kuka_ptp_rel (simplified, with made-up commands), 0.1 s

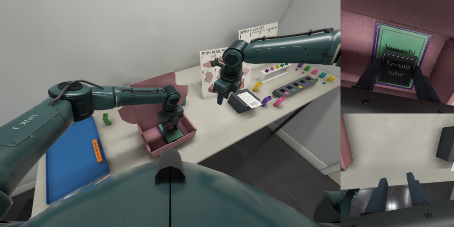R joints 106 36 -121 91 94 -72 11, 521 -228 202, 9 -14 -99, 64 -75 16, 34. L joints 74 7 -103 69 80 -71 95, 481 -1 49, 0 0 -100, 48 -88 0, 55. Torso joints 494. Base. Head 0 50. Camera 106 0 597, 64 0 -77, 0 -100 0

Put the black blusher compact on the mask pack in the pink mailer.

L: PTP_REL {A1 -0.53, A2 -0.27, A3 -0.13, A4 -0.73, A5 -0.25, A6 0.41, A7 -0.28}
L: GRIP(47.3)
